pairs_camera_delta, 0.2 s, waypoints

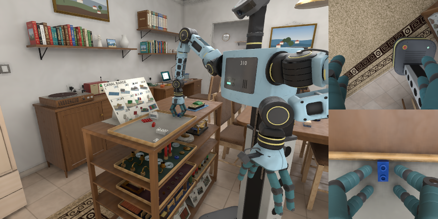R 100 37 1315, 2 96 27, 86 13 -50, 32, tips 18 -24 131, 19 24 131, -19 24 131, -19 -24 131. L 269 218 504, 2 96 27, -31 -25 92, 112, tips 19 66 131, 19 -66 131, -19 -66 131, -19 66 131. Base. Camera 421, -2 -96 -27

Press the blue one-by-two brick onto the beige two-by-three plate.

R: position x=+0 y=+0 z=+0 grip=-14 thumb thumb_x=+0 thumb_y=+12 thumb_z=+0 index index_x=+0 index_y=-12 index_z=+0 middle middle_x=+0 middle_y=-12 middle_z=+0 ring ring_x=+0 ring_y=+12 ring_z=+0 | L: position x=+0 y=+0 z=+0 | base forward=+0 left=+0 turn_left=+0.0
